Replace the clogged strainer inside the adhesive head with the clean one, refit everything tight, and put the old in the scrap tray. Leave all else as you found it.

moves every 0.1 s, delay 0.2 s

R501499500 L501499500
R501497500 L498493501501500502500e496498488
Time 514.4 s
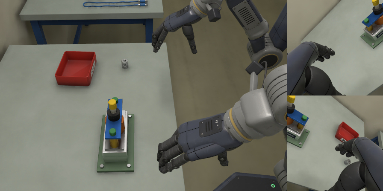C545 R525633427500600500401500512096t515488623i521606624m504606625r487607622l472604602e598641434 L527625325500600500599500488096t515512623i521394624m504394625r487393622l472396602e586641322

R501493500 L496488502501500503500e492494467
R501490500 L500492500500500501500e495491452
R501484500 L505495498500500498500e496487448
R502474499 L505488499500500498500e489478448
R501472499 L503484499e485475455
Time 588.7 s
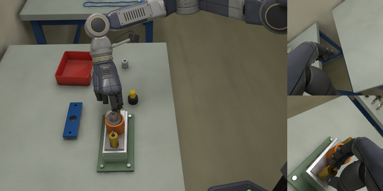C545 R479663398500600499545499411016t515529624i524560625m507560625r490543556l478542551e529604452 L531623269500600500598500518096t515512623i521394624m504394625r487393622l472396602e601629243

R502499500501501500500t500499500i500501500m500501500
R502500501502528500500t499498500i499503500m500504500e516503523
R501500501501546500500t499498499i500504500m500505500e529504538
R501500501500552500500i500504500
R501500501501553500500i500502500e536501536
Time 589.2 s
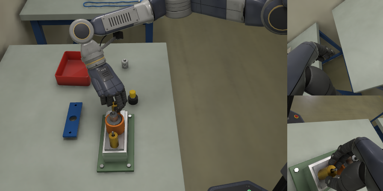C545 R479663397500600500547500412022t514526624i524563625m506562625r490543556l478542551e533604456 L531624268500600500598500518096t515512623i521394624m504394625r487393622l472396602e601629243

R499500500501553500500m500503501
R499500500500549501500e524478523
R500499500500541501500t501500501i500501501m500502501r500499504l500498504
R501499501501533500500t501501501m500502500r500499503l500499503
R501500501500529500500r500497504e499469501
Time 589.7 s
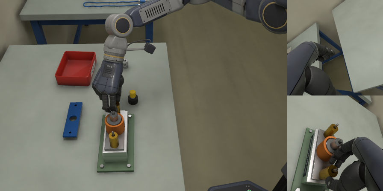C545 R479663397501600500454500411025t514525623i524565625m507566625r490543556l478542551e547597471 L531623268500600500598500518096t515512623i521394624m504394625r487393622l472396602e601629243

R501500502500528501500t500501500i500501500r500497504l500500502
R502499501500527501500e491467491
R502499500500526500500r500500502l501498504
R501499500500526500500r500500502
R500500500500530500500r500500502l501499503
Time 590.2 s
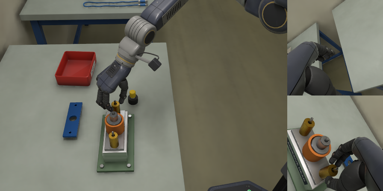C545 R479663398500600500415500448026t515526624i524567626m507567625r490539562l478540555e545581469 L531624268500600500598500518096t515512623i521394624m504394625r487393622l472396602e601629243

R500500500500538500500r500500502
R500499501500545501500l500500502e476518481
R500499501501549501500r500501501
R501499500501552500500r500501501e466517464
R501500500500554500500r500501501e467515460
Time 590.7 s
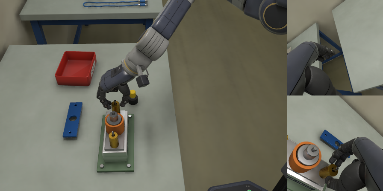C545 R479663398500600499401500516026t515526624i524567626m507567625r490539565l479539559e536590462 L531623269500600500598500518096t515512623i521394624m504394625r487393622l472396602e601629243

R502500501501554500500
R503500501501554499500e475514458
R503501500500553498500t500504500i500495500m500496500e477498457
R503500500500553498500m500495500e480482459
R502499500501550499500t500504500i500494500e484477462
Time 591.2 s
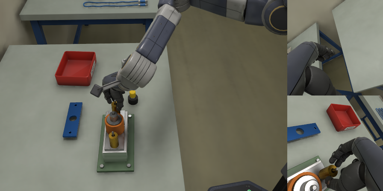C545 R479663398500600499462500593026t515526624i524567626m507567625r490540566l478539560e522596440 L531623268500600500598500518096t515512623i521394624m504394625r487393622l472396602e601629243

R501498500501530500500t500499500i500494500m500495500
Ri500499500m500495500e497495493
Rt501507499i499496499m499497499l500500499
Rt502519495i498492497m499494497r500500498l501501498
Rt503523493i498490496m499493496r500500497l501500497
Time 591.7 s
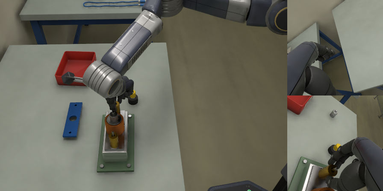C545 R479663398500600501518499598021t514526624i524562626m507561626r490540566l478539560e518589430 L531624268500600500598500518096t515512623i521394624m504394625r487393622l472396602e601629243

Rt502521493l501501497
R501499501500496500500t502522493i498487496m500491496r500500497
R501499502499477500500t502521493r500500497l501500498
R500499502499457500500l500500498e507484519
R500499501500448500500r500500497l500500498
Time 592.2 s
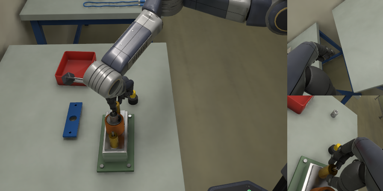C545 R479663398501600500510500599017t514530624i524562626m506561625r490540562l479540556e518588433 L531624268500600500598500518096t515512623i521394624m504394625r487393622l472396602e601629243

R500499501500447500500t504525492i498486495m499490496l500500498e515480530
R499499501499447500500t504527490i497484494m499489495r500501497l500501498e519479532
R499499500499447500500t504529489l500501498
R500499500499448500500l500501498e527485535
R500500500499449500500t505529489r499501499
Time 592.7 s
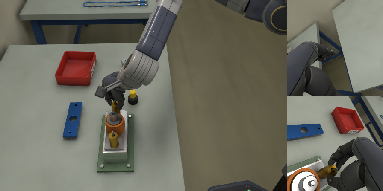C545 R479663398501600500422501562016t513530624i524561626m505559625r490540558l479540553e528577450 L531623268500600500598500518096t515512623i521394624m504394625r487393622l472396602e601629243

R501500499499454500500e528500531
R501500499499460500500
R501500499499464500500i497483494r500501499l500501499e519502518
R501500499499470500500e513503512
R502500499499475500500e508503507
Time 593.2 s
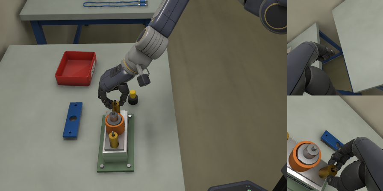C545 R479663398501600500402501479015t514530624i524562626m505559624r490541557l478541552e541574465 L531623269500600500598500518096t515512623i521394624m504394625r487393622l472396602e601629243

R502500499500476500500
R501500499500477500500
R501500498500476500500e506528510
R502500498500474500500t504526490i498484494m501491496r500501499e511550515
R502500498500472500500t504528489i498483494m501490496e508556508 Le502498499
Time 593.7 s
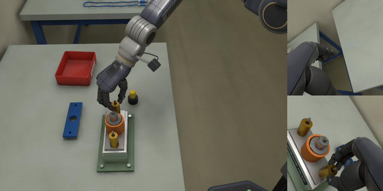C545 R479663398501600500423501436016t514530624i523562626m505559624r490542556l478542551e545579469 L531623268500600500598500518096t515512623i521394624m504394625r487393622l472396602e601629243

R502500498500472500500i498483493e503552500
R502499498500465500500e494550489
R503500498500454499500
R503500498500448499500
R503500499500446500500
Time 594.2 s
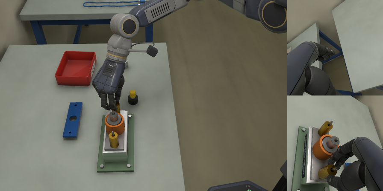C545 R479663398500600500473500404015t513530624i525561626m507560625r490543555l478542551e544605467 L531623269500600500598500518096t515512623i521394624m504394625r487393622l472396602e601629243

R503500499500446500500e460492459
R504500500501446499500t506527489i496485494m499490495e460484454
R503499500501461499500t503514496i498493498m499495498e472488463
Rt501500500i501500500m500501500
R503499501501512500500t499499500i501502500m500502500
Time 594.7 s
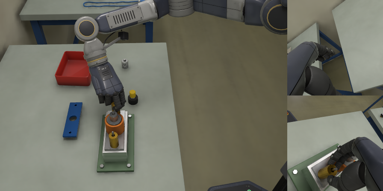C545 R479663397500600499566499424015t512530624i524561625m507559625r490543555l478542551e526602447 L531624268500600500598500518096t515512623i521394624m504394625r487393622l472396602e601629243

R503500501502537500500t499498500i500503500m501504500e522505531
R502500501501550500500t500498500i500504500m501504500
R501500501500553500500t502497500i500505500m500506501r500498502l500499502e537505539
R500500501500553500500t503498500i499504500r500499503l500499503
R500500500501552500500t503500500i499502500m499505501r500498507l501498506e530490527
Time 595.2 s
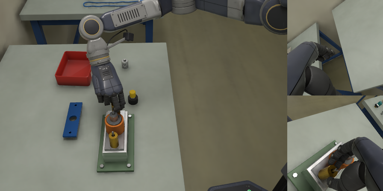C545 R479663398500600500521500402023t512526624i525565626m507563625r490543555l478542551e539604462 L532623269500600500598500518096t515512623i521394624m504394625r487393622l472396602e601629243

R500500500500546500500t502502500r500499506l501499504e520474520
R501499500500537501500m500501500r500499503
R501499501500531501500r500500502l500500502
R501500501500529500500m500499500r500500502
R501500501500528500500e492466494
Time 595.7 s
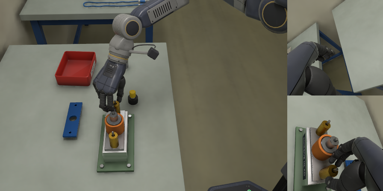C545 R479663397500600501440501420027t515526624i524567626m507568626r490540562l479540556e548593472 L531623268500600500598500518096t515512623i521394624m504394625r487393622l472396602e601629243

R501499500500527500500r500500502l500500502
R501499499500527500500r500500502
R501499500500527500500
R501499501500534500500l501499501e489514493
R500499501500542501500
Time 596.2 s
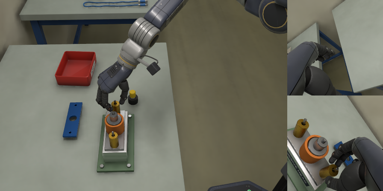C545 R479663398501600500410501457026t515526624i524567626m507567626r490540565l478540559e545583470 L531624268500600500598500518096t515512623i521394624m504394625r487393622l472396602e601629243

R500499500500547501500e473518476
R500500500501551500500
R500500501501553500500e465515460
R502500500501554500500
R503500500501554500500e473518457
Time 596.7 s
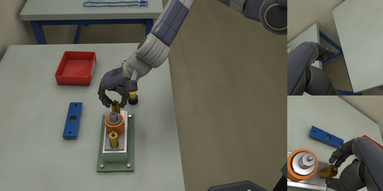C545 R479663398500600499410501544026t515526624i524567626m507567626r490540566l479539560e531594456 L531623268500600500598500518096t515512623i521394624m504394625r487393622l472396602e601628242

R503501501501554499500e476504458
R503500501500553498500t500506500i500494500m500494500e478488458
R502499500500553499500e482478461
R502499500500541500500t500501500i499494500m500494500e487480469
R501498500500518500500i499498500m500494500
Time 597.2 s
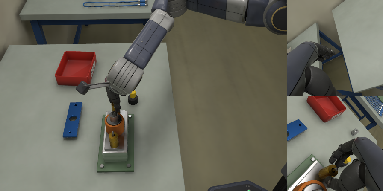C545 R479663398500600500492500600022t515527625i524565626m507565626r490540566l479539560e519593434 L531623268500600500598500518096t515512623i521394624m504394625r487393622l472396602e601628243

Rt502508498i499495499m499496498
Rt503520494i499491496m499491495r500500497l500500498
Rt503530490i498486495m499488493
Rt504530489i497486495m499487494r500500497l501500497
Rr500500497l501501497
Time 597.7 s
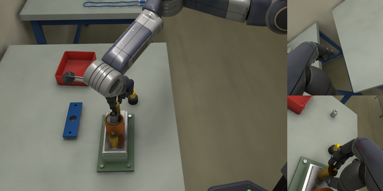C545 R480663398500600500518500598017t514529624i524562625m506561625r490540565l479539559e518590431 L531623269500600500598500518096t515512623i521394624m504394625r487393622l472396602e602629243

R501499501500488500500t504528489i497485494r500500497
R501499502500466500500i497484494r500500497l500500498e505486514
R500499502500451500500t502527489m501488494r500500497l500500498
R500499502500447500500e513481528
R500499501500448500500r500501497l500501498
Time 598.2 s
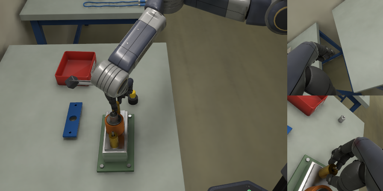C545 R479663398500600500493500600015t515531624i524562626m505560625r490540561l479540555e519587434 L531624268500600500598500518096t515512623i521394624m504394625r487393622l472396602e601629243

R499499501499448500500e521481533
R499499500499447500500
R500499500500447500500r499501499l500501498e529486536
R500500500500451500500
R501500499499458500500e526499527
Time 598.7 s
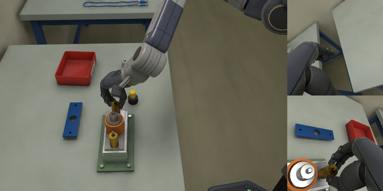C545 R479663398501600500407500536016t514530624i523562625m506560625r491541557l479540553e532576456 L531623268500600500598500518096t515512623i521394624m504394625r487393622l472396602e601629243

R501500499499462499500i498485495r500501499l500501499e521500520
R501500499499467499500e516502515
R501500499499472500500
R501500499499475500500e506501505
R501500499500476500500
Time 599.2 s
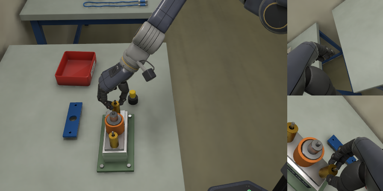C545 R479663398501600500407501463016t514530624i524562626m506561625r490542556l478542551e543574466 L531623269500600500598500518096t515512623i521394624m504394625r487393622l472396602e601629243

R501500499500476501500e506521509
R501500499500475500500e510543514
R501500499500472500500e510556511
R501500499499471500500e504554502
R501499498500468500500e497552492
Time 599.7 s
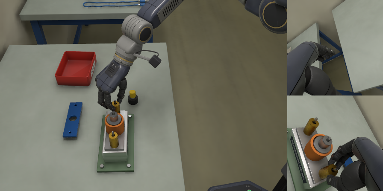C545 R479663398500600500434501425016t514530624i524561626m506560625r490542556l478542550e547590471 L531623269500600500598500518096t515512623i521394624m504394625r487393622l472396602e601628243

R502499498501459500500
R502500499500451499500
R502500499500447499500
R503500499500446500500
R503500499500446500500e460488456
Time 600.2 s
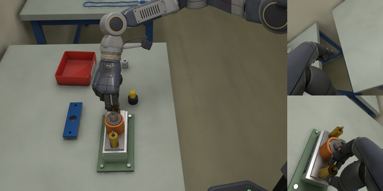C545 R479663398500600500505500400016t514530624i524561626m506560625r490542556l478542550e538607461 L531623269500600500598500518096t515512623i521394624m504394625r487393622l472396602e601629243

R503499499501453499500t501519494i498491497m500492497
R502499499501475499500t500505499i500498499m500498499
R502499499501501500500t500499500i500501500m500501500e499497499
R502500500501527500500t500498500i500503500m500503500e516501523
R502500501501546500500t500498499i500504500m500504500
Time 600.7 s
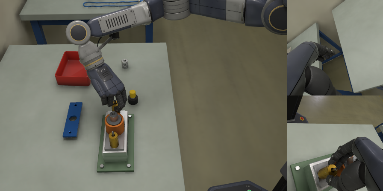C545 R479663397500600499569499428018t514528625i524562626m506560625r490542556l478542550e526603448 L531624268500600500598500518096t515512623i521394624m504394625r487393622l472396602e601629243

R502500501501553500500t500498499i500505500m500505500r500500501l500500501e536508540
R501500501500553500500t501499500m500505501r500500503l500498504
R500500500500552500500t501500500m499506501r500499504l501497504e532495529
R500500500500549500500r500498507l500499503e523477523
R500499500500541500500t501501500m500501500l501498503
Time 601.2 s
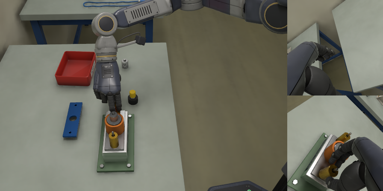C545 R479663398500600500488500401027t514525624i524567626m506566625r490542558l478541553e544604467 L532623269500600500598500518096t515512623i521394624m504394625r487393622l472396602e601629243

R501499501500533501500r500500504l501498503
R501500501501529501500r500500502l501499503e498468501
R501500501500528500500m500499500r500500502e492462495
R501499500500527500500
R501499500500527500500l500500501
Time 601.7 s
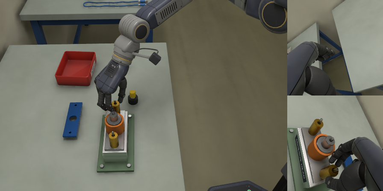C545 R479663398500600501427501432027t515526624i524567626m506568625r490541565l479538557e547586471 L531623269500600500598500518096t515512623i521394624m504394625r487393622l472396602e601628243

R501500500500527500500l500500501
R501500501500531500500e490512493
R500499501500539501500l500501501
R500499500500545501500e476518480
R500499500500550500500
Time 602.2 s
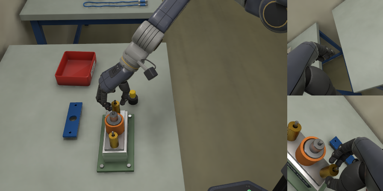C545 R479663398501600500403501474026t515526624i524567626m506567625r490540566l479538559e544586469 L531623268500600500598500518096t515512623i521394624m504394625r487393622l472396602e601629243

R501499500501553500500e465515463
R502499500501553500500
R502500500501553500500e472516459
R502501501501554499500e475512457
R503501501501554498500t500504500i499494500m500495500e477496457
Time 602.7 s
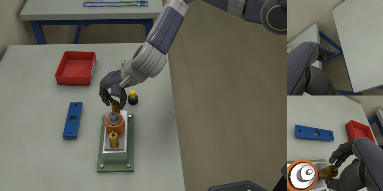C545 R479663398499600499429500571026t515526624i524567626m506567625r490540566l479539559e526597449 L531623268500600500598500518096t515512623i521394624m504394625r487393622l472396602e601628243

R503500500500553499500e480480460
R502498500500548500500t500504500i500494500m500495500e484477464
R501498500500528499500t501499500i500494500m500495500e492483479
Ri500499500m500495500
Rt501507498i499495498m500497498
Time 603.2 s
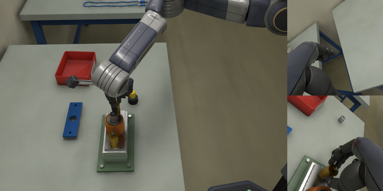C545 R479663398500600500516500599020t514528624i524563626m506563626r490540566l479539559e518590431 L531623268500600500598500518096t515512623i521394624m504394625r487393622l472396602e601629243

Rt502519495i498491496m500493496r500500498l500500498
Rt503528491i498486495m499489494r500500497l501500497
Rt503528490i498485495m499488494
R501499500500494500500m499487494r500500497l501501497
R501499501500475501500t503527490i496484494r500500497e503489509
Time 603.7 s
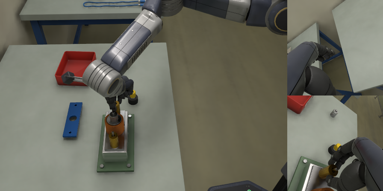C545 R479663398501600500518500598016t515530624i524561625m506561625r490540564l479539557e518590430 L531624268500600500598500518096t515512623i521394624m504394625r487393622l472396602e601629243

R501499501500456501500l500500498
R500499501500448500500r500500497l500500498e511480525
R500499501500447499500
R500499501499447500500i498484494r500501497l500501498e520479533
R500499501499447500500
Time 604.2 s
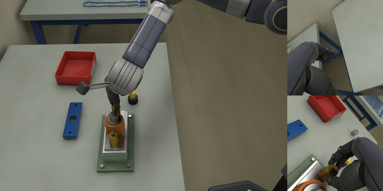C545 R479663398500600500452500588016t515530624i523561626m506560625r490540560l479540554e523581442 L532624268500600500598500518096t515512623i521394624m504394625r487393622l472396602e601629243

R500499500500447500500e527485535
R501500500500449500500r499501498l500501498
R501500500499455500500e529501533
R501500500499461500500e524504525
R501500499499465500500e518502517
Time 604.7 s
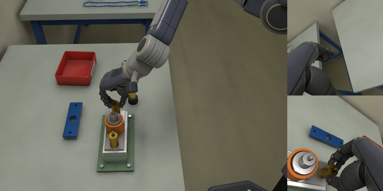C545 R479663398501600501400500507015t515530624i524561626m506560625r490542557l478541551e537574461 L531623268500600500598500518096t515512623i521394624m504394625r487393622l472396602e601629243

R501500499499471499500e512501511
R501500499499475499500e508503508
R502500499499477500500
R501500499500477500500e505509506
R501500499500476500500e507534511
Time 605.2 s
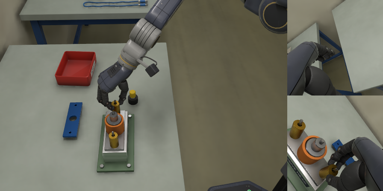C545 R479663398501600500414501450015t515530624i524561626m505560625r490542556l478542551e544575467 L531623269500600500598500518096t515512623i521394624m504394625r487393622l472396602e601629243

R501500499500473500500e510553514
R501500499500472500500t502528489m500489495r500501500e508554507
R501499499500471500500e501546498
R501500499500463500500e492543488
R502500499500454500500
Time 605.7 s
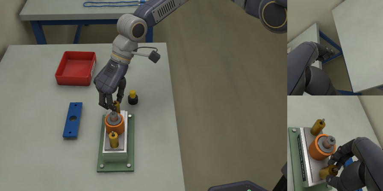C545 R479663398500600500443500418015t515530624i524560626m505560625r490542556l478542551e547593471 L531623269500600500598500518096t515512623i521394624m504394625r487393622l472396602e601629243

R502500499500449500500
R502500499500447500500
R502500499500446499500e460494457
R502500499501447499500t503525491i497486495m500490496e460483453
R502499499501464500500t501512497i499494498m500495498
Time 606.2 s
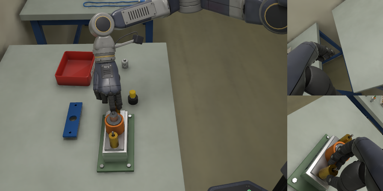C545 R479663398500600499535499406015t514530624i524560625m506560625r490543556l478542551e532605454 L531623269500600500598500518096t515512623i521394624m504394625r487393622l472396602e601629243

Rt500499500i500501500m500501500
R502500500501514500500t499499500i500502500m500502500
R501500500501539500500t499498500i500503500m500504500e522506531
R501500501501551500500t500498499i500504500m500505500
R501500502501553500500i500506500m500505501r500498502l500499501e536504538
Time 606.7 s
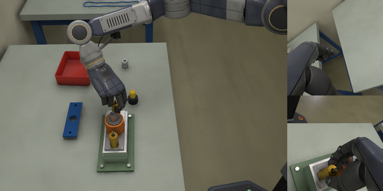C545 R479663397500600500556500417020t514526625i525562626m506561625r490543556l478542551e531603454 L531624268500600500598500518096t515512623i521394624m504394625r487393622l472396602e601629243

R500500500500553500500t502499500i499504500m500506501r500498506l501498505e535497533
R500500499500552500500t501501501m500505501r500500505l500498504e529485527
R500500500500545501500m500502500r500500504l500500505e519473519
R501499501500535501500t500502500r500500502l500499504
R501499501500530500500m500499500r500500502l501499504
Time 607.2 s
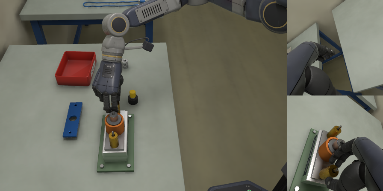C545 R479663397501600500468501405028t515525624i524567626m506568625r490541561l478540554e545601469 L531623269500600500598500518096t515512623i521394624m504394625r487393622l472396602e601629243

R501500501500529500500r500500502
R501500501500529500500r500500502e496482497
R501499500500529500500r500500502e495497496
R501499500500529500500
R501499500500531500500r500500501
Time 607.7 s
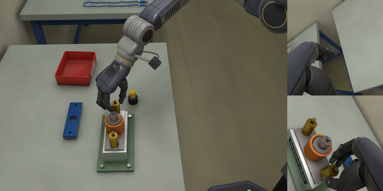C545 R479663398501600500417501445026t515527624i524567625m506567626r490541564l479539559e547587471 L531624268500600500598500518096t515512623i521394624m504394625r487393622l472396602e601629242

R501500501501538500500r500499501
R500499501501545501500
R500499500500549501500e470517472
R500499500500552500500
R501500501501554500500e466515459
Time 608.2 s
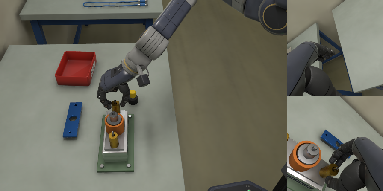C545 R479663398501600499401501514026t515527624i524567625m506567626r490540566l479539559e538596463 L531623269500600500598500518096t515512623i521394624m504394625r487393622l472396602e601629242

R502501501501554500500
R502500500501553499500e473512455
R503501500501553498500i500496500m500496500e475491458
R503500500501554499500i500495500m500494500e477475459
R502499500501551499500i500494500e483474464
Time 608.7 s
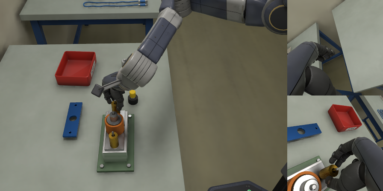C545 R479663398500600499460501592026t515526624i524567626m506567626r490540566l479539559e522600441 L531624268500600500598500518096t515512623i521394624m504394625r487393622l472396602e601629243

R501498500500532499500i500494500m500494500e490482476
Ri500499500m500494500
Rt501505499i499497499m500497498e499494497
Rt502516496i498492497m500493496r500501498l500501498
Rt502521494i498489496m500491495r500500497l501500497
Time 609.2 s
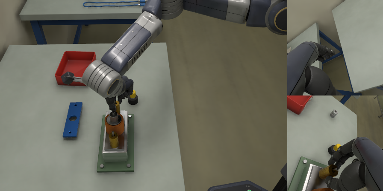C545 R479663398501600500518500598020t515526624i524562626m506561627r490540566l479539559e518591431 L531624268500600500598500518096t515512623i521394624m504394625r487393622l472396602e601629243

hold
R501499500500497500500t501520494i499488496m499490496r500500497l501501497
R501499500500479501500i498488496r500500497l501501498
R500499501499458501500t501521493l500500498
R500499501499449500500t502522492i497487495m500489495r500500497l500500498e511482527
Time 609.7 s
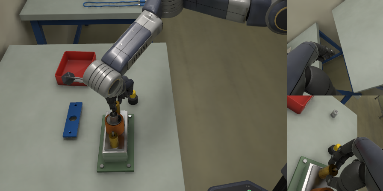C545 R479663398501600500512500599016t515529624i524561626m506560625r490540562l479540556e518590433 L531624268500600500598500518096t515512623i521394624m504394625r487393622l472396602e601629243

R500499501500447500500t502525491i498486495m500488494l500500498e514478528
R500499500500447500500t502527490i498485494m500487494r500501497l500501498
R500499500500448500500l500501498e523483535
R500500500500447500500t503527490r500501498e527483536
R501500500499448500500i497486495l500501499e530484534
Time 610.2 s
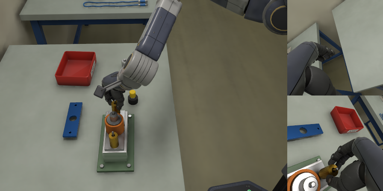C545 R479663398500600500430500572016t515529624i524561625m506560625r490540559l479540553e525582446 L532624268500600500598500518096t515512623i521394624m504394625r487393622l472396602e601629243

R501499499499453500500
R501500499499459500500r499501499e523496522
R502500499499463499500e519500518
R502500499499468500500e513501511
R502500499499474500500e510506510
